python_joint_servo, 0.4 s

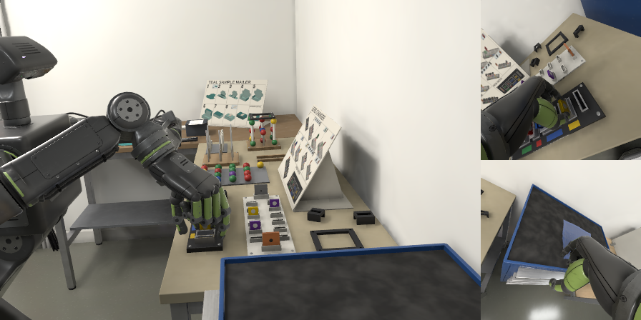R joints 105 72 -80 104 -109 89 -130, 492 -400 241, 0 1 -100, 93 -36 0, 36, tips 15 12 124, 15 81 125, 7 44 74, -10 40 66, -21 39 60. L joints 83 25 -91 115 45 -89 91, 459 25 49, 0 0 -100, -100 0 0, 14, tips 15 -26 124, 15 -67 125, 6 -45 63, -10 -43 56, -22 -42 51. Torso joints 381. Base. Camera 557 -1056 558, 1 96 -29, 100 -3 -6
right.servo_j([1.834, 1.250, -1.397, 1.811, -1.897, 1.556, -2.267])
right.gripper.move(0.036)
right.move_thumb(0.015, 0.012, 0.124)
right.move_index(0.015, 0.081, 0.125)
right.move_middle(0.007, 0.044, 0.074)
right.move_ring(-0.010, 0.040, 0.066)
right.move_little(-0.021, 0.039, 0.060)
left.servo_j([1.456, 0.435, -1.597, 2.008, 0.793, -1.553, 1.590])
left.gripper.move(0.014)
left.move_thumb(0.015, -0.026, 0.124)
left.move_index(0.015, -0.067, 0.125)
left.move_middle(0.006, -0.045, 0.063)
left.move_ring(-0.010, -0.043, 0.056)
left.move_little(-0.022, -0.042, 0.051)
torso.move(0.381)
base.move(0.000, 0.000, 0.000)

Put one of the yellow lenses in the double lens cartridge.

right.move_ring(-0.010, 0.041, 0.066)
left.servo_j([1.454, 0.436, -1.597, 2.008, 0.796, -1.553, 1.589])
left.gripper.move(0.025)
left.move_thumb(0.015, -0.019, 0.124)
left.move_index(0.015, -0.075, 0.125)
left.move_middle(0.006, -0.044, 0.067)
left.move_ring(-0.010, -0.041, 0.058)
left.move_little(-0.021, -0.040, 0.053)
base.move(0.000, 0.000, -0.001)
